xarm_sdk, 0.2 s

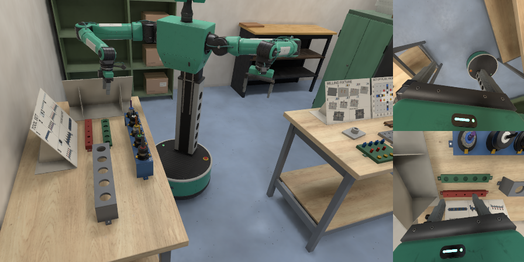R 529 -277 268, 10 -7 -99, 64 77 1, 68. L 437 548 424, 0 0 -100, 0 -100 0, 110. Base. Camera 1658 648 960, -79 -25 -56, -36 93 9
right.set_servo_cartesian([528.7, -277.5, 268.3, 179.6, 7.2, 140.4])
right.set_gripper_position(524)
left.set_servo_cartesian([436.9, 548.2, 423.9, 179.9, 0.1, 0.0])
left.set_gripper_position(850)
base.move(0.0, 0.0, 0.0)

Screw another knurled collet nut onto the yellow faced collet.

right.set_servo_cartesian([525.3, -332.6, 276.6, 179.7, 9.4, 147.4])
left.set_servo_cartesian([436.9, 547.8, 424.1, 180.0, 0.0, 0.0])
base.move(-0.1, -0.1, 0.0)
